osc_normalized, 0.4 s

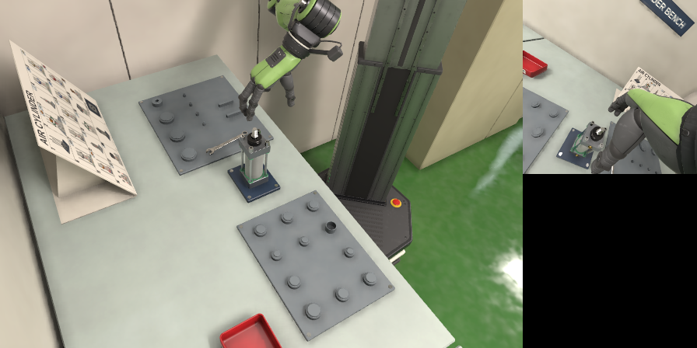R 393 -347 252, 0 0 -100, 56 -83 0, 91, tips 15 -6 125, 24 100 126, 6 100 126, -10 40 66. Base. Camera 1107 -255 881, -63 -9 -77, -18 98 3

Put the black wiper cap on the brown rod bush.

[-0.065, 0.300, 0.120, 0.002, 0.002, 0.390, -1.00, 0.000, 0.000, 0.000, 0.000, 0.000, 0.000, 0.000, 0.000, 0.000, 0.000, 0.000, 0.000, 0.000, 0.000, 0.000]
